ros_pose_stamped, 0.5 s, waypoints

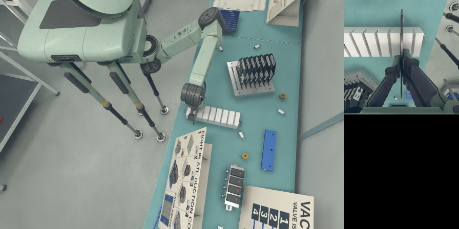R 483 -247 132, 5 25 -97, -98 20 0, 2. Base. Camera 501 -627 947, -15 37 -91, 99 8 -13
pose: {position: {x: 0.4827, y: -0.2470, z: 0.1324}, orientation: {x: -0.626, y: 0.769, z: 0.083, w: 0.101}}
gripper: {position: 0.0023}
base: {forward: 0.0000, left: 0.0000, turn_left: 0.000}

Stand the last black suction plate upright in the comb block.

pose: {position: {x: 0.4845, y: -0.2460, z: 0.1659}, orientation: {x: -0.626, y: 0.769, z: 0.083, w: 0.101}}
gripper: {position: 0.0000}
base: {forward: -0.0001, left: -0.0001, turn_left: 0.000}
